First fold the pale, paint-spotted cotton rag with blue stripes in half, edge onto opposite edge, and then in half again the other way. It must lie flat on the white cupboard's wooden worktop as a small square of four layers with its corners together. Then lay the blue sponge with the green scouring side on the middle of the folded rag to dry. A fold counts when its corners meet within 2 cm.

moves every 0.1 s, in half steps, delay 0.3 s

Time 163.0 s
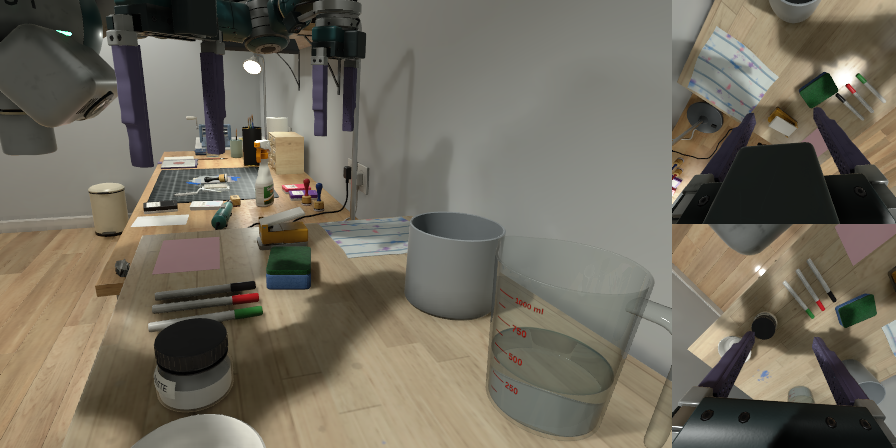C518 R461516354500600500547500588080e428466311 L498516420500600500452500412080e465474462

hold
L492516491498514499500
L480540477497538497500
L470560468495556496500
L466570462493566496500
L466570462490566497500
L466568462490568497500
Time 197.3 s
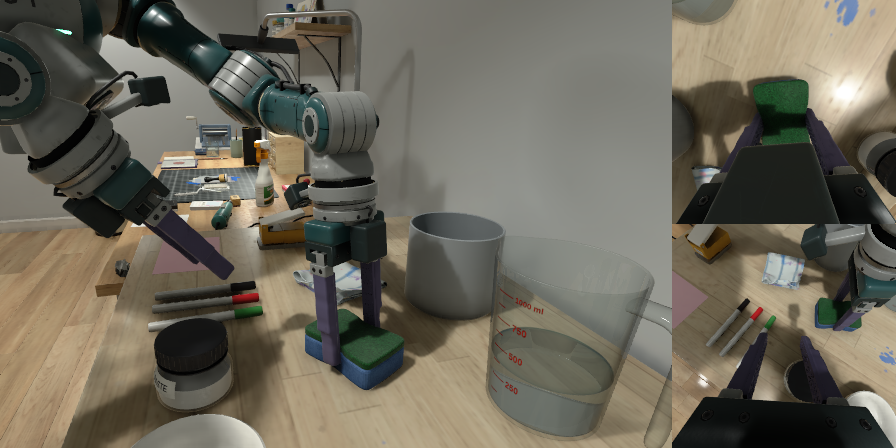C518 R466544355545577546572499431045e397506292 L504566350509599491430500429054e468500402

L497478562500444494500
L498484571500438494500e503514562
L499488575500436494500
L500492578500436494500
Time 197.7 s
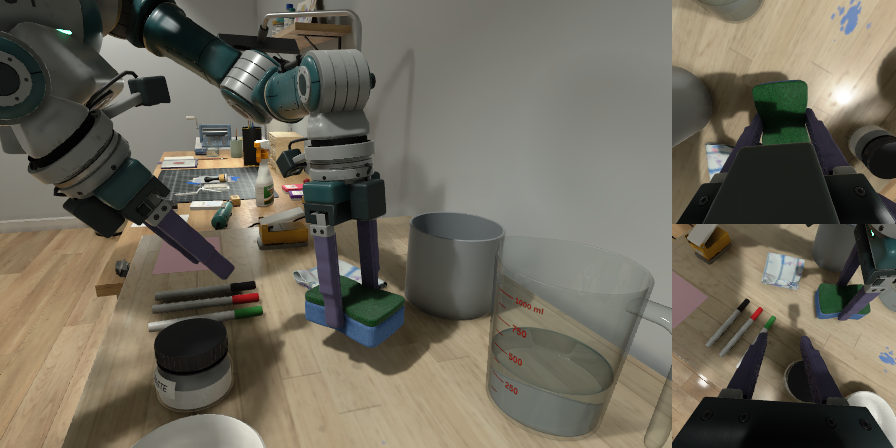C518 R466544355545577546573499431045e397506292 L504555356513599493444502417054e470501411

L502496574500436494500
L503498570501434492500
L504500566502436492500
L505500564502436494500
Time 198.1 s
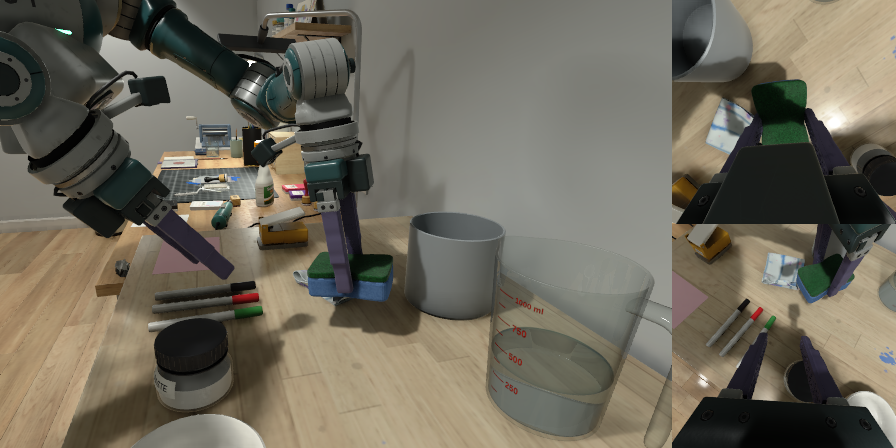C518 R466544355545577546573500431045e397505292 L504553371520598500485503401054e470504423

L507502565500436494500
L507502565501434492500
L505502563501436492500
L505502558501442492500
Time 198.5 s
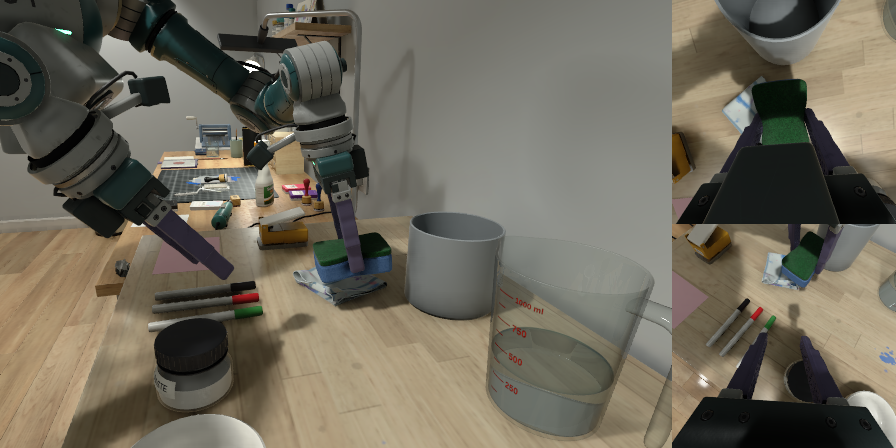C518 R466544355545577546572499431045e397505292 L505553385523597510529503404054e468506429

L502502539501462496500
hold
hold
hold
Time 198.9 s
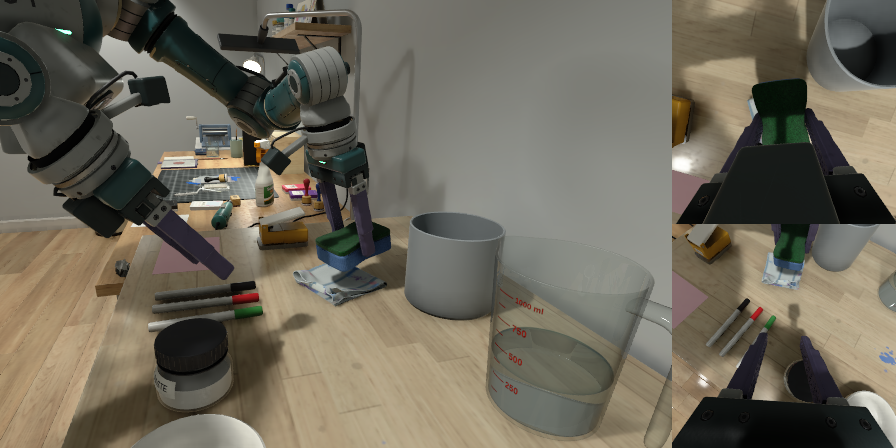C518 R466544355545577546572499431045e397505292 L506553397522596519566500425054e466508433

L500500500
L499510497
L495528494
L489542488497502501500
L483546482491502508500e491510501
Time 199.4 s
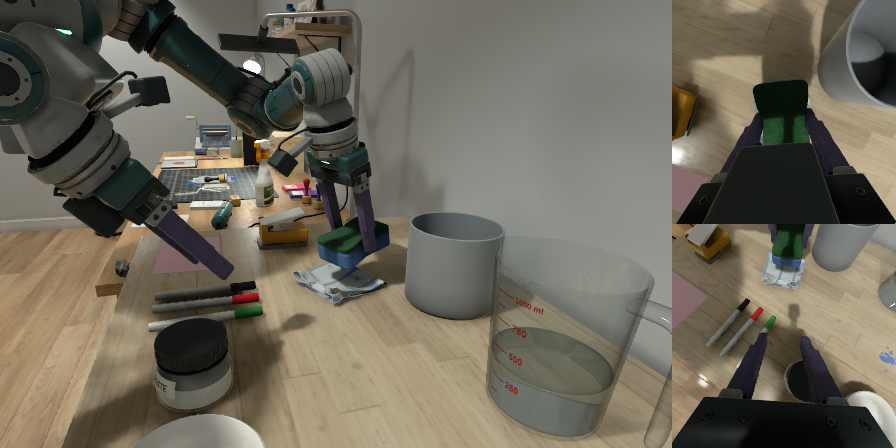C518 R466544355545577546572499431045e397506292 L506554398521596520568500427054e466508432

L479538479485500514500
L481528481482500517500
L486516485484500516500
L492508493
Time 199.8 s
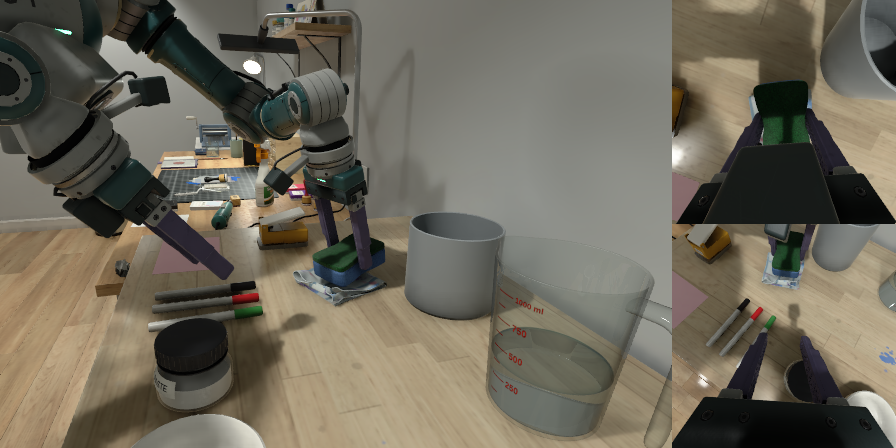C518 R466544355545577546572499431045e397506292 L503562395518597517568500426054e464510432

hold
hold
hold
L500500500500500500526
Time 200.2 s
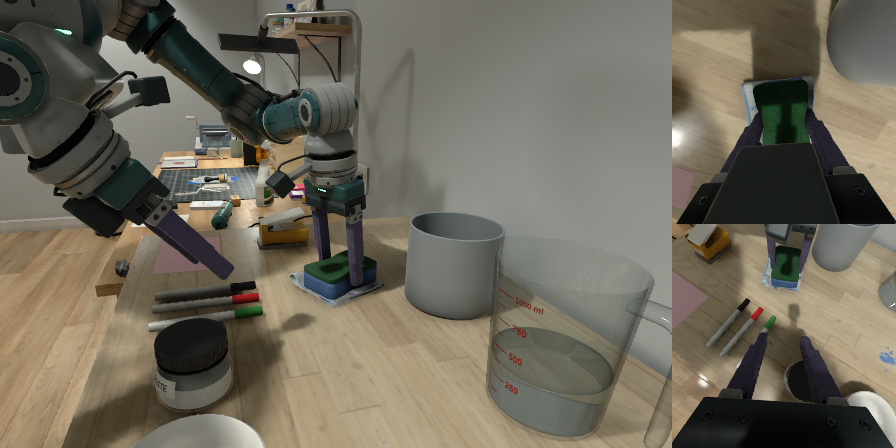C518 R466544355545577546572499431045e397506292 L501565393509599509568500427054e463511433

hold
hold
hold
hold
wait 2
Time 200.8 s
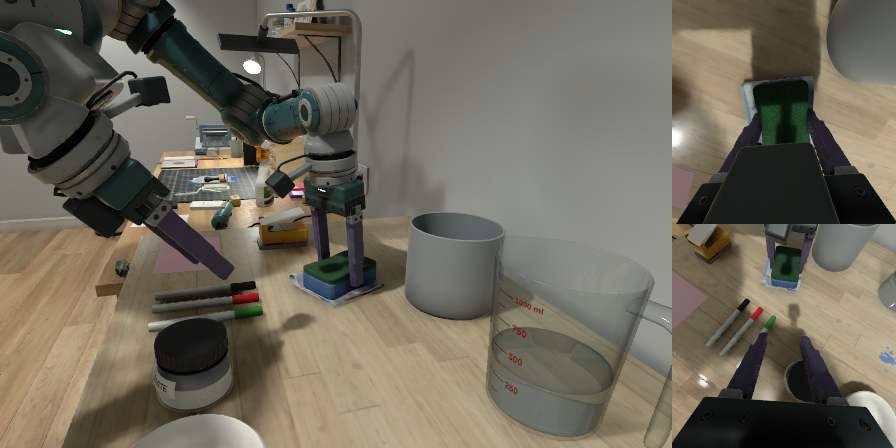C518 R466544355545577546572499431045e397506292 L501565393510599508568500427066e463511433

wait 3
L500496500
L500480500
L501460503
L502438507e521472513
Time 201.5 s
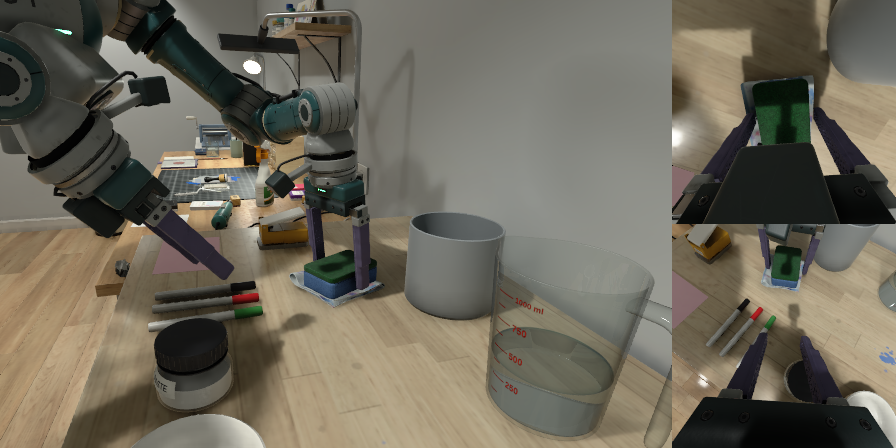C518 R466544355545577546572499431045e397506292 L501564392509599508568500427080e463511433

L501422517e528456526
L503424545e525442554
L502434574e512432580
L502446593e499426594
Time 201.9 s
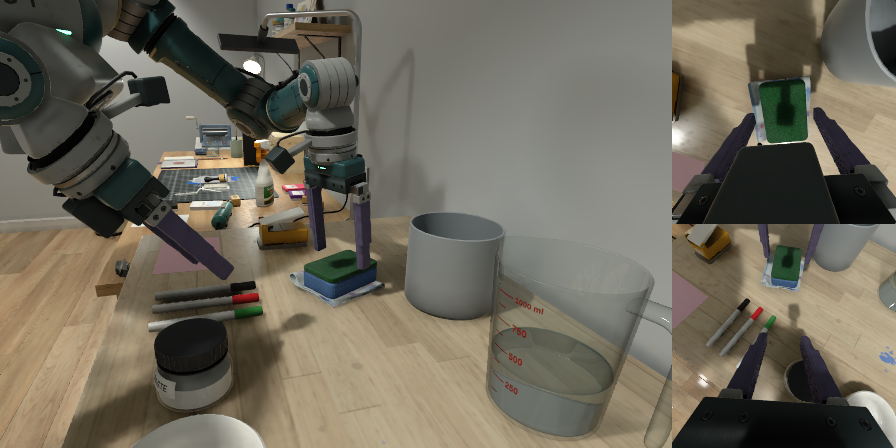C518 R466544355545577546572499431045e397506292 L501553394510599508568499427080e467506435

L500456592e487430588
L500464578e482444570
L500472559
L500484534
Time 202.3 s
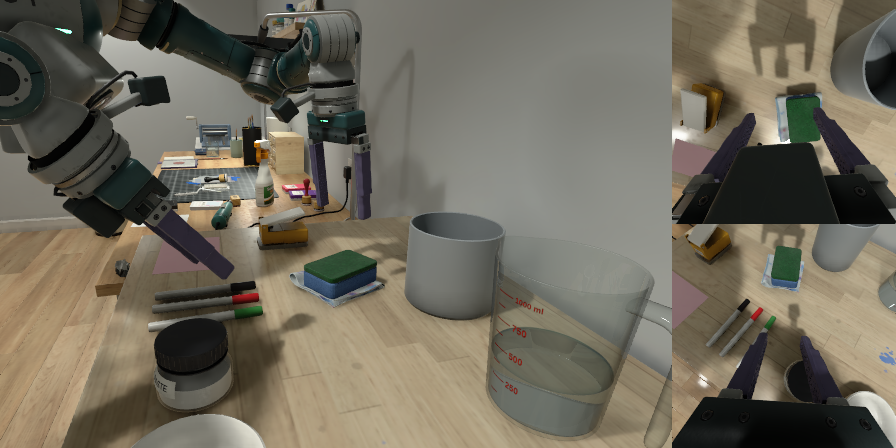C518 R466544355545577546572499431045e397505292 L501541410510599508568499427080e467492452

L500494515
L499500502
hold
hold
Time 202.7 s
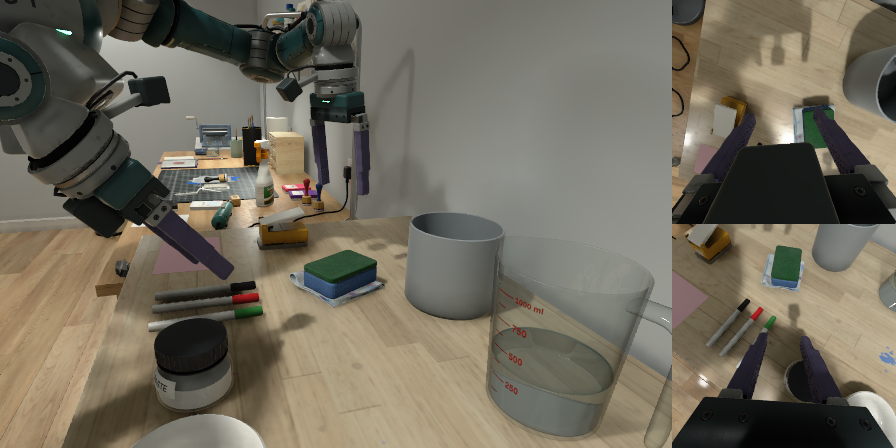C518 R466544355545577546572499431045e397506292 L501538418510599508568499426080e465487459

hold
hold
hold
hold
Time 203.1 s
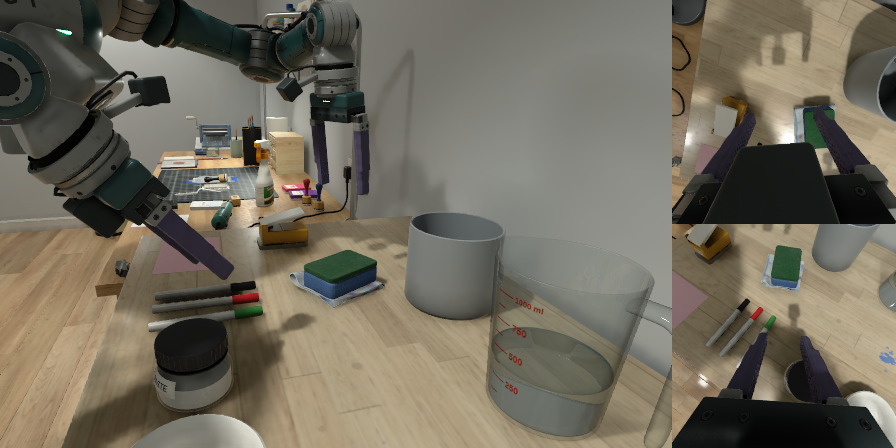C518 R466544355545577546572499431045e397506292 L501538418510599508568500427080e465487459

hold
hold
hold
hold
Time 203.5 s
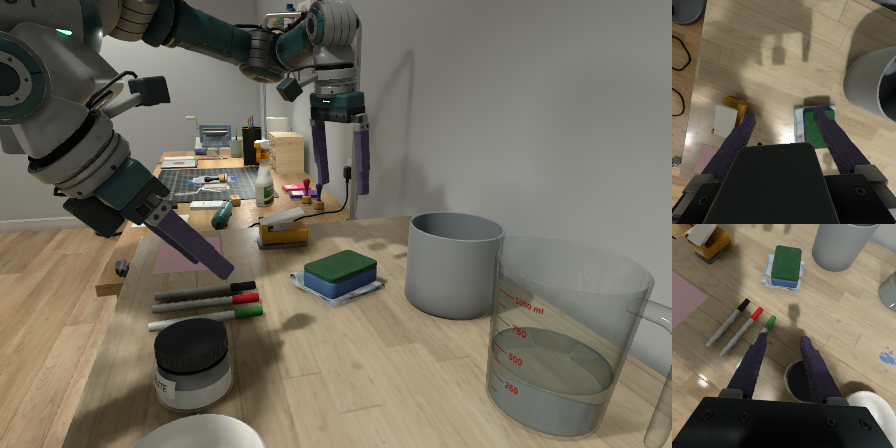C518 R466544355545577546572499431045e397506292 L501538418510599508568500427080e465487459

done
